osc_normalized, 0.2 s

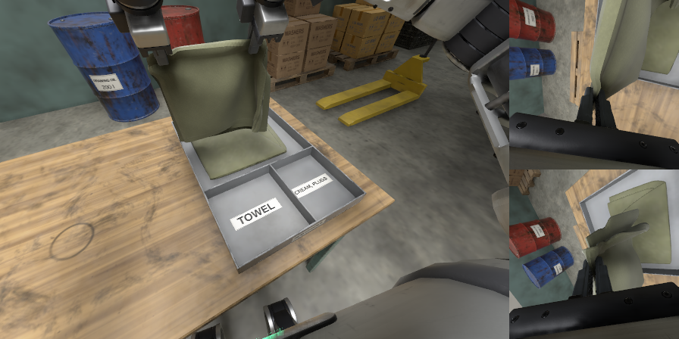R 589 -166 329, 60 4 -80, -79 -5 -61, 7. L 575 30 331, 60 4 -80, -80 -4 -60, 6. Base. Head -17 49. Camera 115 -23 467, 63 -20 -75, -30 -95 0

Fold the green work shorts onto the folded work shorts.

[0.000, -0.004, -0.003, 0.000, 0.000, 0.000, 0.88, 0.000, -0.004, 0.001, 0.000, 0.000, 0.000, 0.88, 0.020, -0.001, 0.061, 0.000, 0.000]
